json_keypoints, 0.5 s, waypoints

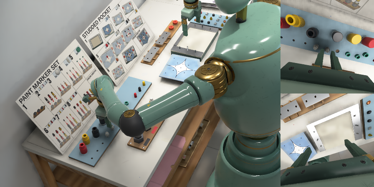R 466 -242 143, 0 0 -100, 0 -100 0, 110. L 486 392 56, 0 0 -100, 17 -98 0, 22. Base. Camera -441 1212 1379, 48 -54 -69, -81 -58 -11
{"right": {"points": [465.7, -241.8, 263.5, 465.6, -177.1, 143.3, 465.7, -307.1, 143.6]}, "left": {"points": [486.1, 391.9, 175.7, 489.4, 371.6, 55.6, 482.2, 412.7, 55.7]}, "base": [0.0, 0.0, 0.000]}

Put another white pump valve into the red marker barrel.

{"right": {"points": [465.7, -241.9, 263.4, 465.6, -177.2, 143.3, 465.8, -307.2, 143.6]}, "left": {"points": [485.2, 392.0, 155.2, 488.8, 371.8, 35.2, 481.6, 412.8, 35.3]}, "base": [0.1, 0.0, 0.000]}
